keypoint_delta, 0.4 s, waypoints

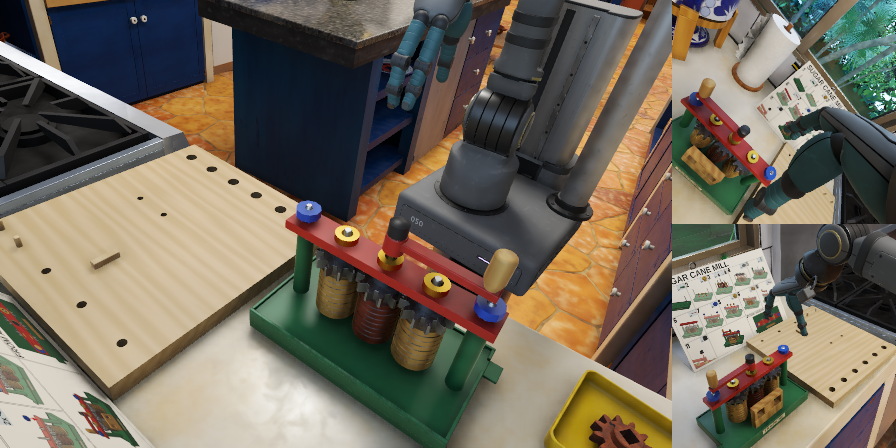R 109 159 450, 0 100 0, -54 0 -84, 81, tips 13 -10 103, 18 89 104, 4 90 106. Base. Camera 471, 7 61 79, 99 -11 0

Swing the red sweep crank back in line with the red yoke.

R497499506502500498498500501t500501500i500500500m500500500 B500500500
